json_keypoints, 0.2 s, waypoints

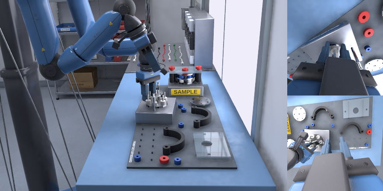R 472 -184 265, 43 4 -90, 9 -100 0, 27. L 432 -15 81, -1 -1 -100, 71 71 -1, 31. Base. Camera 509 -1213 560, -8 93 -37, 100 6 -5
{"right": {"points": [419.8, -188.8, 372.9, 469.4, -160.3, 264.7, 473.6, -207.6, 264.6]}, "left": {"points": [432.2, -14.6, 200.6, 449.7, 2.9, 80.3, 413.4, -33.6, 80.8]}, "base": [0.0, 0.0, 0.000]}

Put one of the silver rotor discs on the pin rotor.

{"right": {"points": [420.6, -188.5, 373.3, 469.6, -160.2, 264.9, 473.3, -207.5, 264.6]}, "left": {"points": [432.4, -15.4, 200.7, 448.4, 1.5, 80.6, 414.6, -32.2, 80.9]}, "base": [0.0, 0.3, -0.001]}
